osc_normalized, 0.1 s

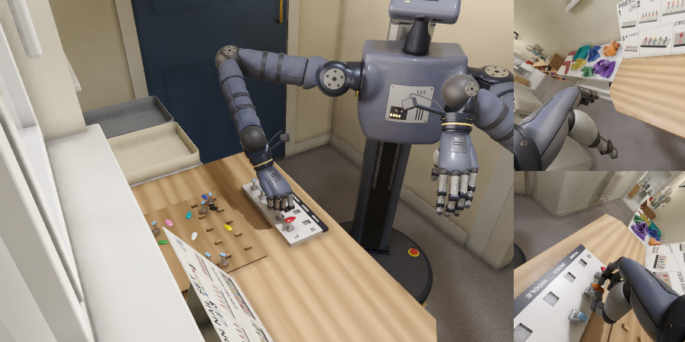R 391 -345 57, 0 0 -100, 68 74 0, 4, tips 18 33 107, 19 59 108, 7 45 65, -10 42 58, -22 41 53. L 527 24 276, 0 0 -100, -100 0 0, 96, tips 15 12 123, 21 -106 124, 4 -106 125, -13 -107 122, -28 -104 102. Base. Camera 1306 -228 873, -79 -16 -59, -18 98 -2

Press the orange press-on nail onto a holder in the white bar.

[-0.001, -0.004, -0.006, -0.003, 0.002, -0.023, 1.00, 0.000, 0.000, 0.000, 0.000, 0.000, 0.000, 0.000, 0.000, 0.000, 0.000, 0.000, 0.000, 0.000, 0.000, 0.000, 0.000, 0.000, 0.000, 0.000, 0.000, 0.000, -1.00, 0.000, 0.000, 0.000, 0.000, 0.000, 0.000, 0.000, 0.000, 0.000, 0.000, 0.000, 0.000, 0.000, 0.000, 0.000, 0.000, 0.000, 0.000]
